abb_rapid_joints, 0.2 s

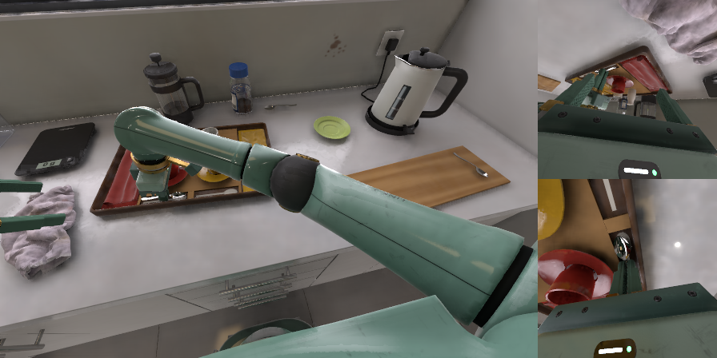R joints 75 -22 -63 51 88 -106 11, 497 193 28, 2 23 -97, -100 6 -1, 4. L joints 101 95 -93 119 126 -62 -17, 446 366 130, 42 -49 -77, 76 65 0, 109. Torso joints 275. Base. Head -12 52. Camera 166 -15 453, 60 -13 -79, -21 -98 0
T_ROB_R: MoveAbsJ [75.3,-21.6,-63.4,51.3,87.6,-106.2,11.1], vmax, fine, tool0;
T_ROB_R: g_MoveTo 3.7;
T_ROB_L: MoveAbsJ [100.7,95.3,-93.0,118.7,126.4,-61.7,-16.9], vmax, fine, tool0;
T_ROB_L: g_MoveTo 108.6;
Set_torso [274.8];
Set_base [0.0,0.0,0.0];
Set_head [-12.0,51.9];

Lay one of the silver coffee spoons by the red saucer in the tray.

T_ROB_R: MoveAbsJ [74.9,-21.6,-63.5,51.5,87.7,-106.3,11.2], vmax, fine, tool0;
T_ROB_R: g_MoveTo 0.2;
Set_base [0.1,0.0,0.0];
Set_head [-12.1,51.9];
